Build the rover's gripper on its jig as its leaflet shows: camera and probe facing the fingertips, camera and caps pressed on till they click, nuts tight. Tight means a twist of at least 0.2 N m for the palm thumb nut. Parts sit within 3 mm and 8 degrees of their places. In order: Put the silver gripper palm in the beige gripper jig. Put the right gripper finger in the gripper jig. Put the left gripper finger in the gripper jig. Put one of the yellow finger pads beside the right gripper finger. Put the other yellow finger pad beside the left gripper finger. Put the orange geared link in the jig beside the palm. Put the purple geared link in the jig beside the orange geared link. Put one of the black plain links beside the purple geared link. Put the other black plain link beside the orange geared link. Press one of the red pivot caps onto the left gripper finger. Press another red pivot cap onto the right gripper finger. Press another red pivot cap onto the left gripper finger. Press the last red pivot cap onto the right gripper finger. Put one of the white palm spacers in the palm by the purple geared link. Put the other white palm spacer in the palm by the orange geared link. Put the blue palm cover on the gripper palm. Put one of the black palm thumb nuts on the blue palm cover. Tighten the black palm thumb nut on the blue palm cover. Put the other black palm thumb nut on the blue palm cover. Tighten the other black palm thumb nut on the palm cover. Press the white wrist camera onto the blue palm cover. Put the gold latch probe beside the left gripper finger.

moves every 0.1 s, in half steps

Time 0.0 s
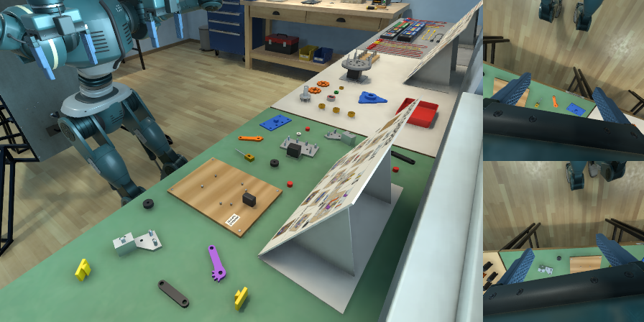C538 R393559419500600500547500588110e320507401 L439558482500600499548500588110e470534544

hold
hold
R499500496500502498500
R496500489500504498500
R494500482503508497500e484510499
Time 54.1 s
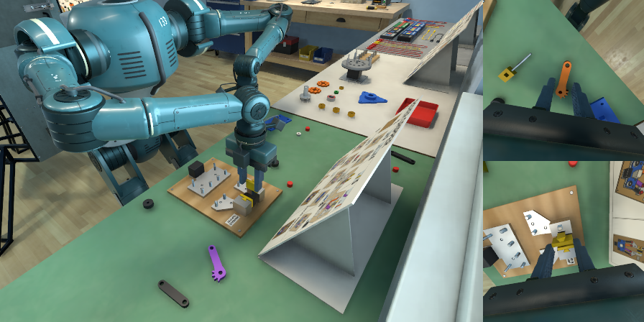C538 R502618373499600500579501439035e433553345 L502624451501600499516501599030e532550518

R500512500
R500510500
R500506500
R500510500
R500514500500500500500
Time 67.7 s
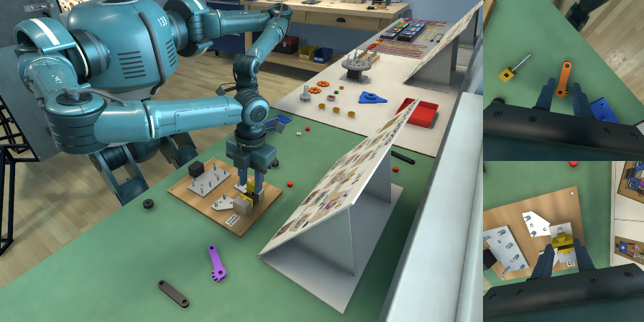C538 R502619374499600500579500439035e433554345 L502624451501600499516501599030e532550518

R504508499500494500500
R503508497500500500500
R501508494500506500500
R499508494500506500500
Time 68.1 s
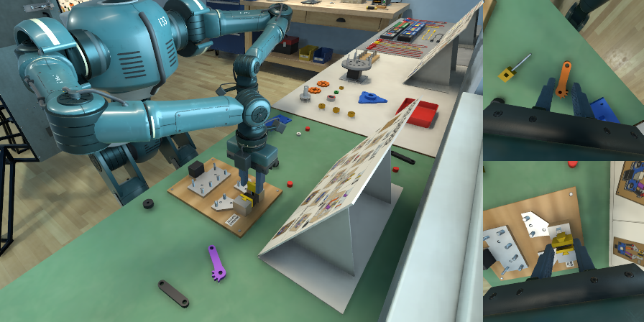C538 R502619373499600500579501439035e434555345 L502624451501600499516501599030e532550518

R497508495
R497508495498496500500
R495508495500492502500
R495510495500496502500
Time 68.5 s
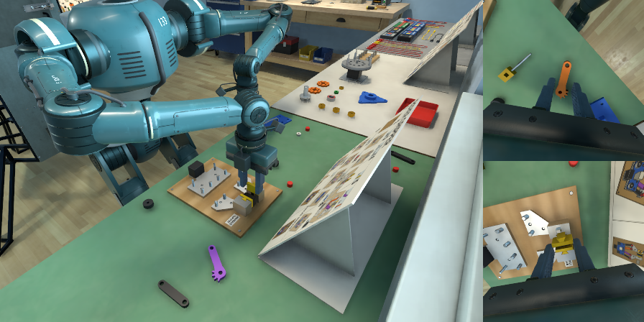C538 R502620373500600500581500441035e433555345 L502624451501600499516501599030e532550518

R495510497500504502500
R492508498498508502500
hold
R492510498500498502500
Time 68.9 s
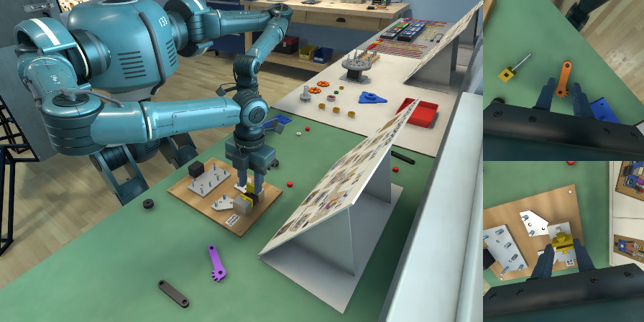C538 R502620373500600500579500438035e432554344 L502624451501600499516501599030e532550518

R494510501500492502500
R493510503
R493510503499502504500
R493508505499506504500
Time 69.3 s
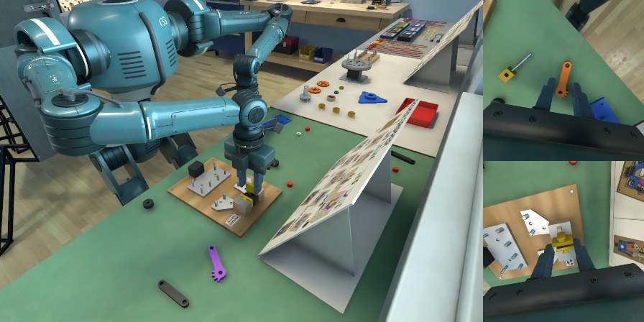C538 R501620373500600500579500439035e432554344 L502624451501600499516501599030e532550518

R493510505
R497510505500498502500
R499508504500494502500
R500508502500494502500
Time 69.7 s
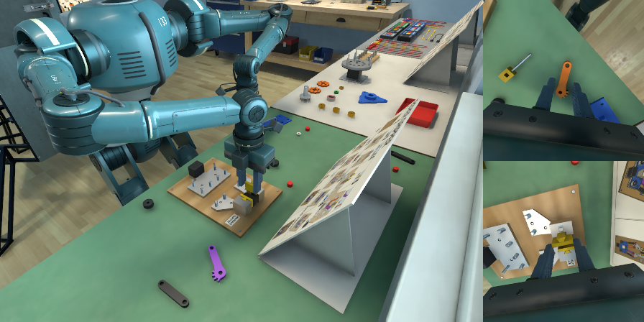C538 R501620373500600499580500440035e433554345 L502624451501600499516501599030e532550518

R500510502500500500500
R501510504500506500500
R503508503
R505508503
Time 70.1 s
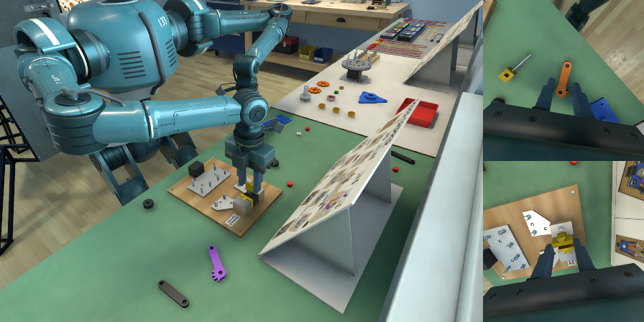C538 R501619374499600499579500438035e433554345 L502624451501600499516501599030e532550518

R505508503500494500500
R506508501500492500500
R504508501502498500500
R502508498502506500500
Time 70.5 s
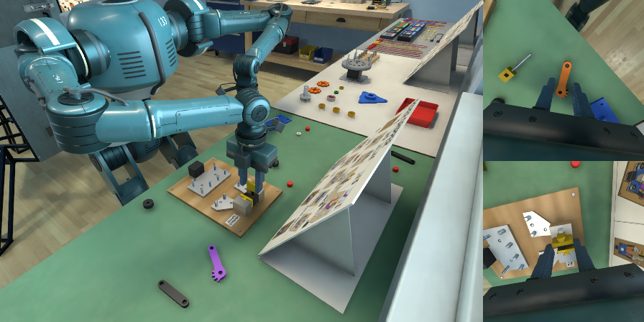C538 R502619374499600500580501440035e434554345 L502624451501600499516501599030e532550518

R502508498500508500500
R503508497500502500500
R501508494500496500500
R499508494500494500500
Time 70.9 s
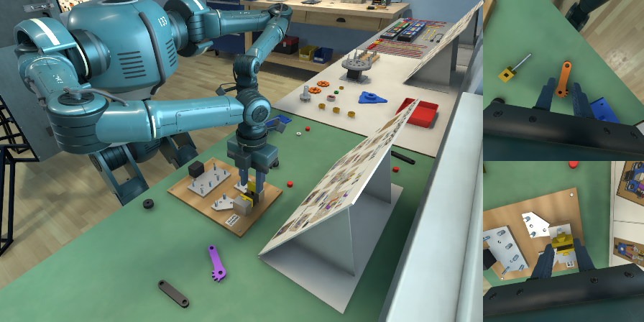C538 R502619374499600500580501440035e434555345 L502624451501600499516501599030e532550518

R499508494
R499508494500502500500
R499510494500508500500
R497508495
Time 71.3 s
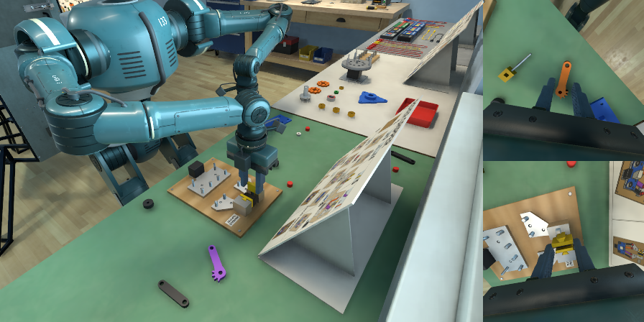C538 R502620373500600500579500438035e433555345 L502624451501600499516501599030e532550518

R497508497498498502500
R497510497498492502500
R495510497
R493508496500502502500
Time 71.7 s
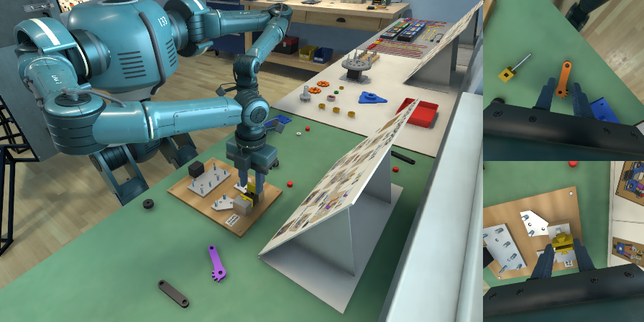C538 R502620373500600500580500440035e433555345 L502624451501600499516501599030e532550518

R492508498500506502500
R494510501500506502500
R493510503500502502500
hold
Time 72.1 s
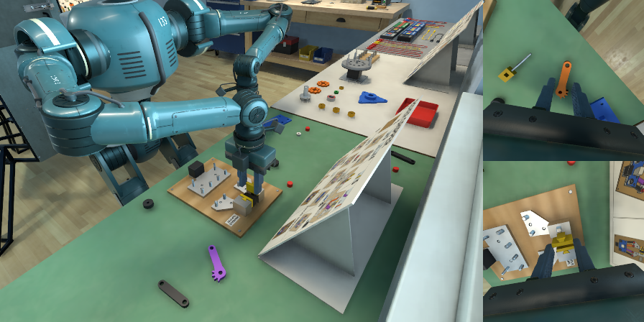C538 R501620373500600500578500438035e432555344 L502624451501600499516501599030e532550518

hold
hold
R498500500500500500500
R497500497
R497498497
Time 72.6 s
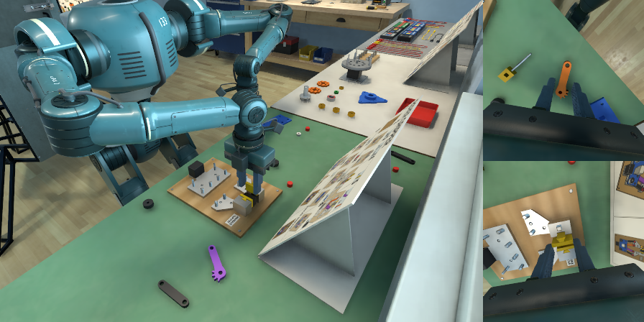C538 R501620373500600500578500438035e432555344 L502624451501600499516501599030e532550518

R498494500
hold
R500496500
hold
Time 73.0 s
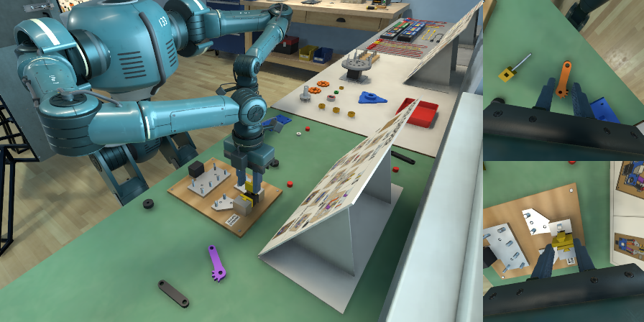C538 R501619373500600500578500438035e432554344 L502624451501600499516501599030e532550518

hold
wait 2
R502500502497502503500
R503502503495502503500
R502506502
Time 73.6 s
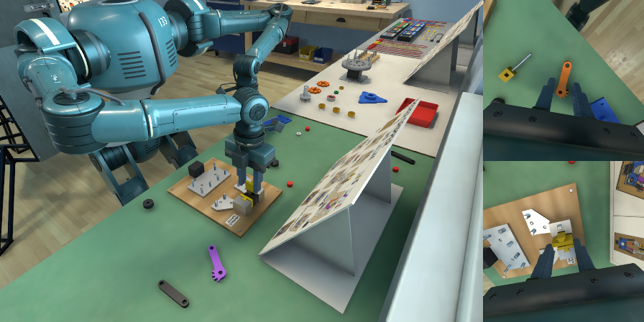C538 R501619373499600498578500437035e433554345 L502624451501600499516501599030e532550518

R500508500500498500500
R502508502500494500500
R503506503
R502508502
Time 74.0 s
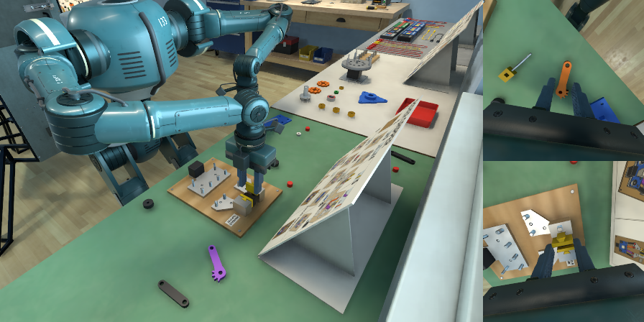C538 R501620373499600498579500439035e434554345 L502624451501600499516501599030e532550518

R500510500
R500512500
R500512500
R500512500
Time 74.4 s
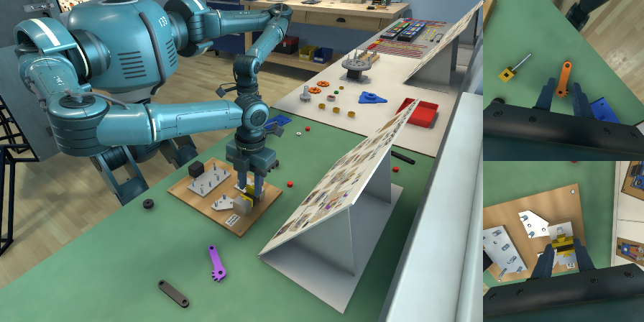C538 R501622373499600498580500439035e434556345 L502624451501600499516501599030e532550518

R500510500
R500510500
R500510500
R500512500
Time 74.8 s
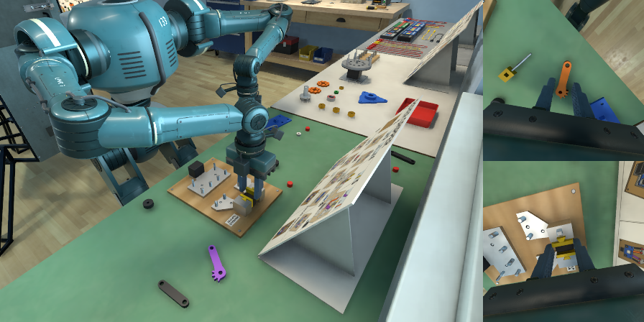C538 R501625373499600498579500439035e434557346 L502624451501600499516501599030e532550518

R500510500
hold
hold
R500500500
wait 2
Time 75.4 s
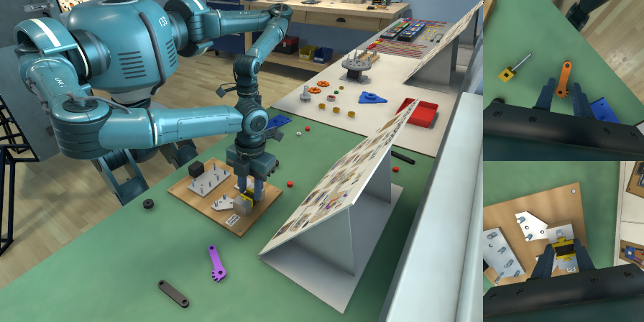C538 R501625373499600498579500439035e434557346 L502624451501600499516501599030e532550518

hold
R500502500500500500515
R500504500500500500507 L500502500
L502508502
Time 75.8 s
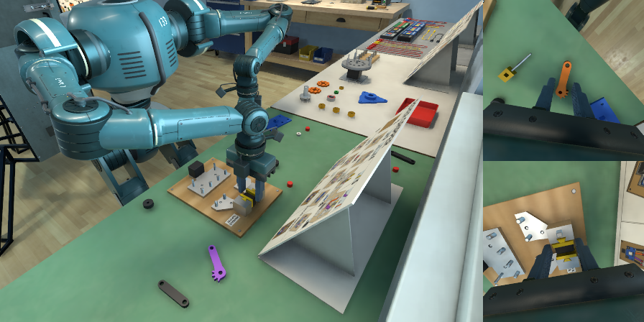C538 R501626373499600498579500439042e434557346 L502624451501600499516501599030e532550518

R500498500 L502516502
R500490500 L502532502
R498480498500498500500 L500544500
R494462489500492500500 L500538500
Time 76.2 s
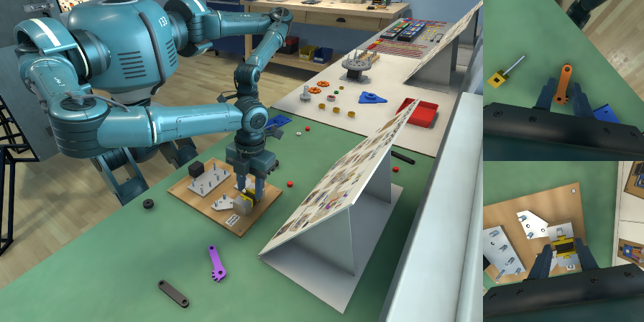C538 R501623373499600498580500440042e434556345 L502631451501600499516501599030e532553517

R489446475500482500488 L500522500
R478450452502466500500 L500508500
R466468431502450500500 L498504500500500500470
R457486413502436500500
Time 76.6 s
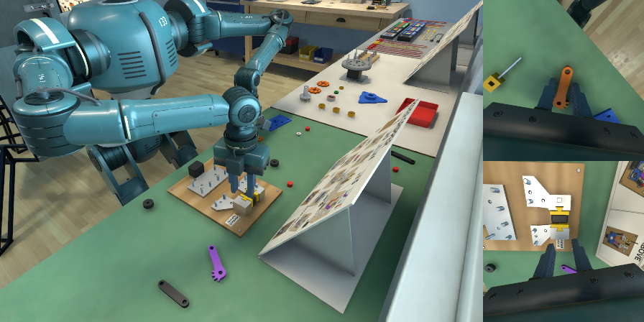C538 R495614361499600499594500466030e426552340 L502633451501600499516501599022e532555516

R453496402500428500500
R452500398500426500500
R452500402502428500500
R458500417502438502500
